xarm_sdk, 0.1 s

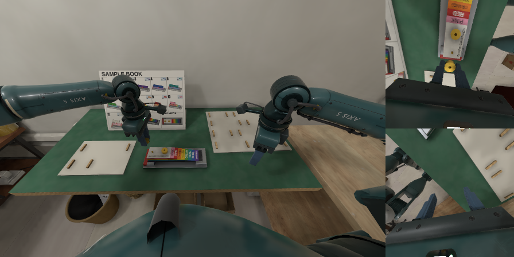R 327 -253 1028, 0 0 -100, 80 -60 0, 66. L 465 116 1001, 0 0 -100, -97 23 0, 24. Base. Camera 111 -13 1370, 72 -11 -68, -16 -99 0
right.set_servo_cartesian([327.3, -253.2, 1027.8, -179.9, 0.0, 53.3])
right.set_gripper_position(509)
left.set_servo_cartesian([465.1, 115.8, 1000.7, -180.0, 0.0, -103.5])
left.set_gripper_position(188)
base.move(0.0, 0.0, 0.0)

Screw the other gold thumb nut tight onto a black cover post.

right.set_servo_cartesian([327.2, -253.3, 1027.2, -179.9, -0.1, 53.3])
left.set_servo_cartesian([459.6, 106.5, 998.7, -180.0, 0.0, -95.0])
left.set_gripper_position(0)
